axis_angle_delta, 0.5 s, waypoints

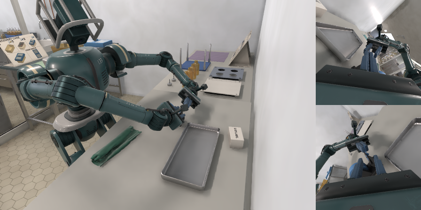R 499 166 976, -16 92 -35, 79 -9 -61, 32. L 494 230 977, 39 -92 2, -70 -28 66, 2. Base. Camera 933 -485 1440, -57 67 -48, 77 63 -5

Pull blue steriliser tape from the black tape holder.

right position: 0.2 0.3 0.2; rotation: 0.97 0.14 0.19 2.6; gripper: 2.9
left position: 0.0 0.0 0.0; rotation: -0.01 -0.98 -0.22 1.0; gripper: 0.4
